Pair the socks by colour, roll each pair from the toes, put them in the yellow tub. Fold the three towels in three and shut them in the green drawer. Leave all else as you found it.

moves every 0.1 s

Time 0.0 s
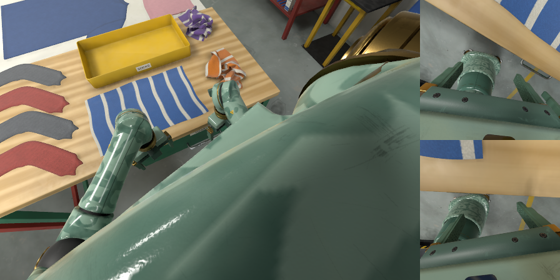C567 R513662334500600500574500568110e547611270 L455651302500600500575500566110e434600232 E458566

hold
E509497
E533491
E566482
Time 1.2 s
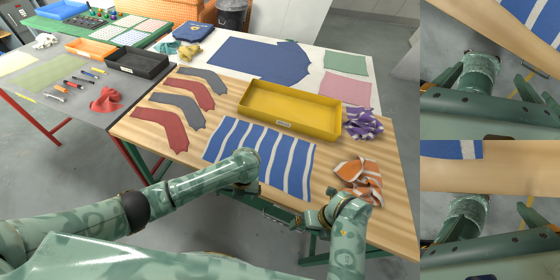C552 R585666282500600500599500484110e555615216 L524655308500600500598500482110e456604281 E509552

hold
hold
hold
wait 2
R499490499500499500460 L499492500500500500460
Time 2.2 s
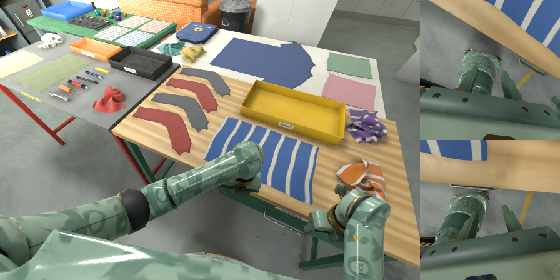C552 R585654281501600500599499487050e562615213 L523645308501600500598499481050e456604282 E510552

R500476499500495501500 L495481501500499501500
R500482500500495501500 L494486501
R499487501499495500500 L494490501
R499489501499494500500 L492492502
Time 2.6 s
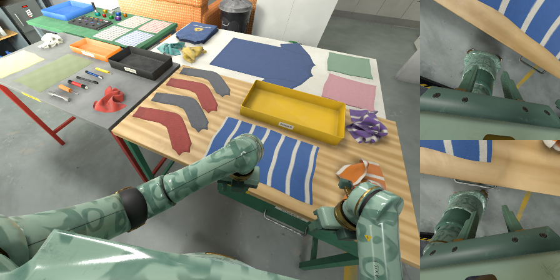C552 R584647281501600500600499494050e572614213 L521640309500600500598500482050e455604283 E510552

R499489501500492501500 L491492502500499500500e490497509
R498489501500491501500 L490493502e487495512
R498489501500490500500 L489493502e486494512
R498490502500488500500 L488492502499499500500e484492514
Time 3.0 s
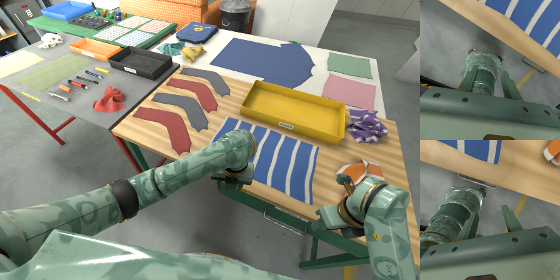C552 R583642281500600500600500510050e581612213 L515636310500600500599500483050e450602287 E510552

R498490503500487500500 L486492503e482490517
R498490503500487500500 L485493503500499500500e480488518
R498491503500487501500 L485493503e481488516
R497491503500486501500 L484493503499499500500e483490512
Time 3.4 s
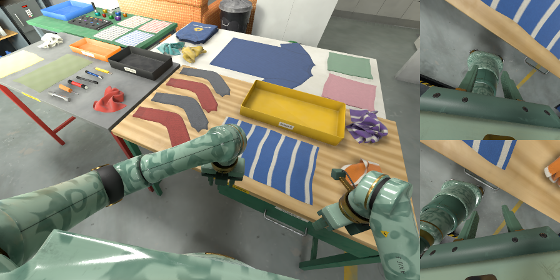C552 R583638283500600500595500530050e589609215 L509633311500600501599500484050e441597295 E510552

R497491503500485500500 L483494504499499500500e484494507
R497491504500484500500 L482494504500499500500e484495504
R497491504500483500500 L482494504500499501500e484495503
R497491505500482500500 L482493504500499501500
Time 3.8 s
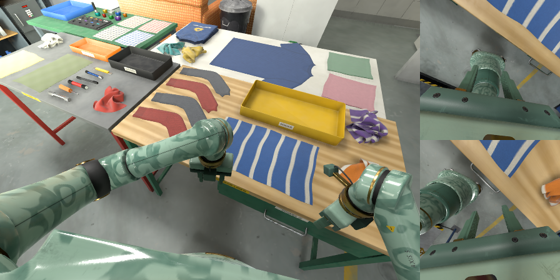C552 R581634284501600500584500554050e596606219 L501631313500600500599500486050e434595297 E510552

R497492505500483501500 L481494504500499500500
R497493505500483501500 L480495504500499500500
R497493504500482500500 L480495504500499500500
R497493504500481500500 L481495505499498500500
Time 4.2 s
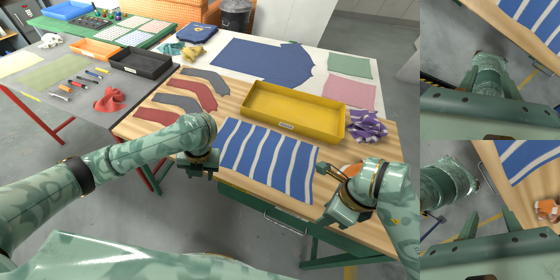C552 R580631287500600500567500575050e602603223 L492628315500600500599500488050e425592298 E510552

R497492505501481500500 L480495505e484497498
R497493505500481500500 L480495504
R496493505500481500500 L480495504500499500500
R496494505500482500500 L480495504
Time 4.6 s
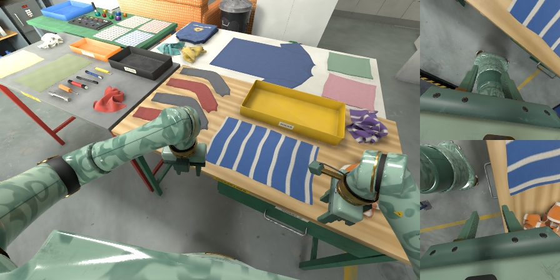C552 R579628289500600500545500589050e606600228 L485626317500600500599500489050e418591297 E510552

R496494505500482501500 L480496504500499501500
R497494505500481501500 L480496505500498501500
R497494505500481500500 L480496505e484497494
R497495504500482500500 L480497504500499500500
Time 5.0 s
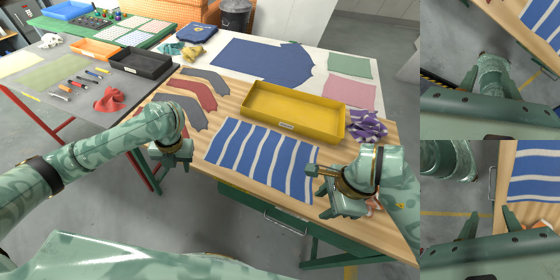C552 R577626291500600500514500599050e609598232 L475624319500600500600500491050e410588295 E510552

R497495504501483500500e507492508 L481497503
R497495505501483500500 L482497504500499500500
R497496505500483500500 L482497504
R497496504500484500500 L482497504500499500500
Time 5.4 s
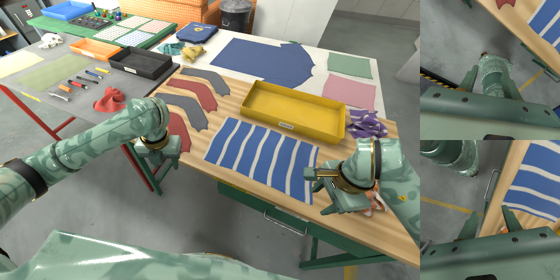C552 R576624293500600500487500599050e612594236 L467623321500600500600500493050e403586292 E510552

R497496504500485500500 L483497504
R497497504500485501500 L484498503500499501500e490498494
R497497504500485501500 L485498503
R498497504500487500500 L486498503500499500500
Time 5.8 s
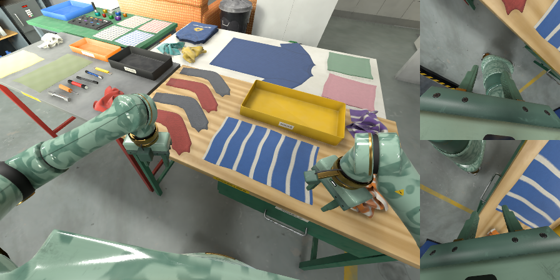C552 R574622295500600500465500594050e611594239 L460622323500600500600500494050e398585290 E510552

R498497503500487500500 L486498503
R498498503500488500500 L487498503500499500500
R498498503500490500500 L489499502
R498498503500491500500 L490499502
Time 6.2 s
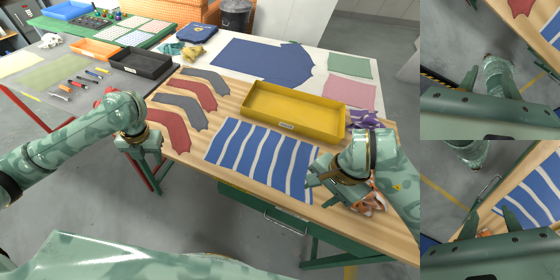C552 R574622297500600500449500586050e611593241 L454622324500600500600500495050e394583288 E510552

R498499502500491500500 L491499502
R498499502501492500500 L492499501
R499499502501494500500 L493499501500499500500
R500499501500497500500
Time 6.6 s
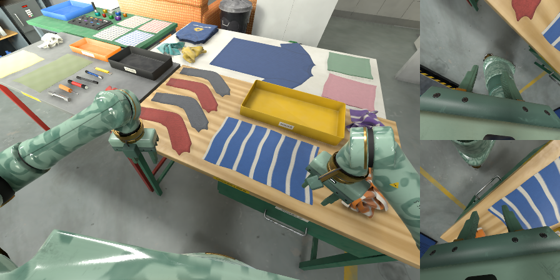C552 R573621298500600500440500580050e611593242 L451621325500600500600500496050e392582286 E510552

R500500500 L499500500
hold
hold
hold
B502502499
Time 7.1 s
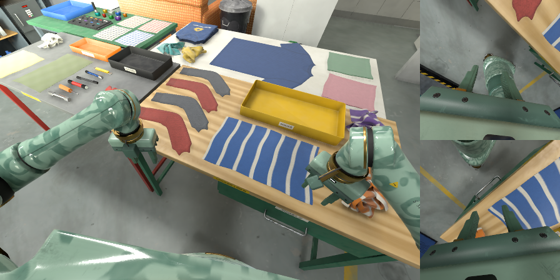C552 R573621298500600500440500580050e611593242 L451621325500600500600500496050e392582286 E510552

B505506498
B508510496
B511514494
B514518493
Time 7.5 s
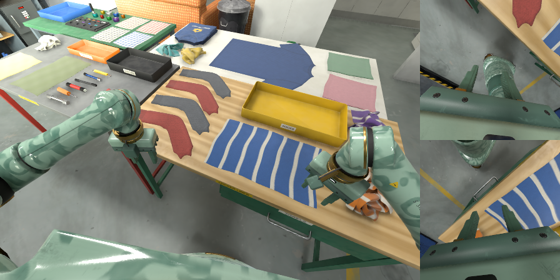C552 R573621298500600500440500580050e611593243 L451621325500600500600500496050e391582286 E510552

B517521492
B521525490
B523528489
B525531488
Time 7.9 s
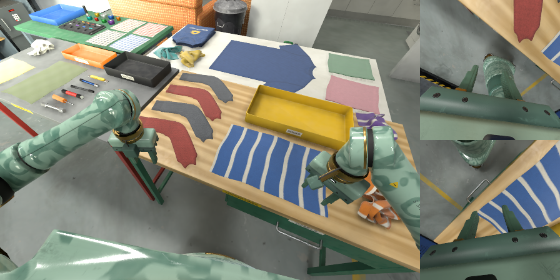C552 R573621298500600500440500580050e612593241 L451621325500600500600500496050e393582284 E510552

B527534487
B529536486
B530537485
B531538485
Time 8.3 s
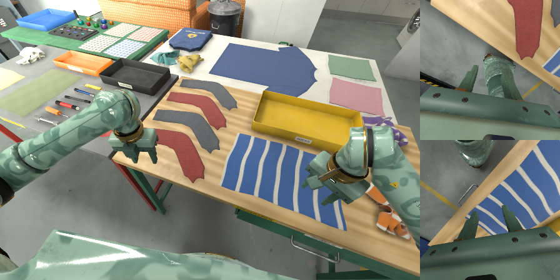C552 R573621298500600500440500580050e613593241 L451621325500600500600500496050e393582283 E510552

B531538485
B533539484
B532539485
B532539485
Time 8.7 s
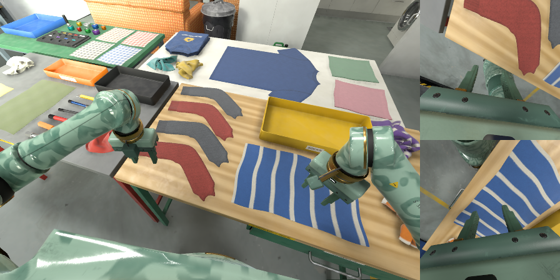C552 R573621298500600500440500580050e613593241 L451621325500600500600500496050e393582283 E510552

B530537485
B529536486
B528534486
B527532487
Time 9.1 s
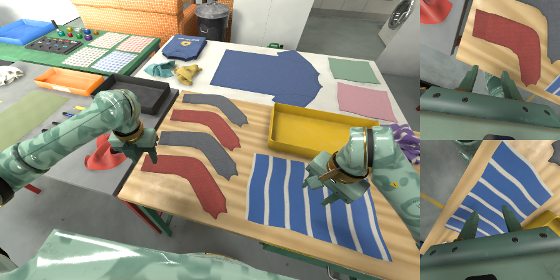C552 R573621298500600500440500580050e613593241 L451621325500600500600500496050e393581284 E510552

B524529489
B522527489
B519524490
B516520492
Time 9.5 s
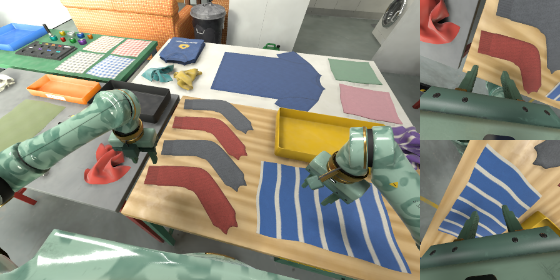C552 R573621298500600500440500580050e612593242 L451621325500600500600500496050e393582285 E510552

B513516494
B510513496
B506508497
hold
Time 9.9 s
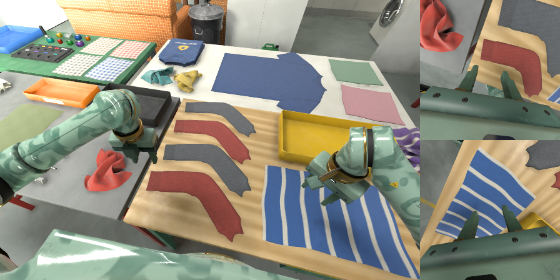C552 R573621298500600500440500580050e612593242 L451622325500600500600500496050e392581285 E510552

hold
hold
hold
hold
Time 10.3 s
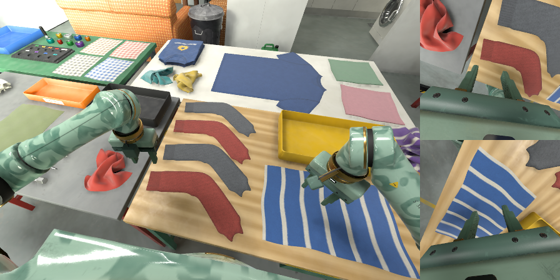C552 R573621298500600500440500580050e611593242 L451621325500600500600500496050e392582286 E510552

B501500500
B506500500
B512500500
B517499500
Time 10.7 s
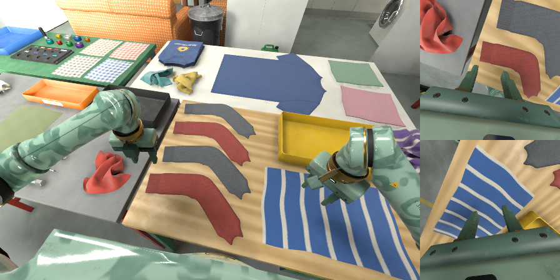C552 R573621298500600500440500580050e611593242 L451621325500600500600500496050e391582286 E510552

B520499500
B519500500
B512500500
hold
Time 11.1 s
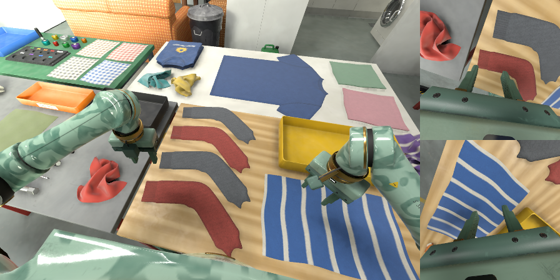C552 R573622297500600500440500580050e611593241 L451622325500600500600500496050e392581285 E510552

hold
hold
hold
hold
